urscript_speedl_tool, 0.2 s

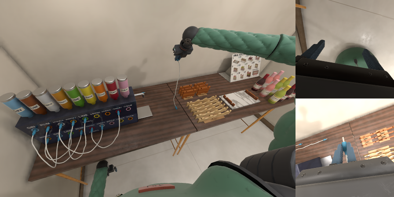R 211 385 758, -9 86 50, 99 0 17, 13. L -343 1182 216, 0 100 0, 96 0 28, 110. Base. Camera 1611, 0 72 69, 100 0 0

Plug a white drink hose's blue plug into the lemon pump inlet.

speedl(in_tool([-0.038, -0.045, -0.036, 0.33, -0.02, -0.56]), a=5) # right
rq_move(255) # right
speedl(in_tool([0.000, 0.000, 0.000, 0.00, 0.00, 0.00]), a=5) # left
rq_move(0) # left
set_base([0.000, 0.000, 0.00])
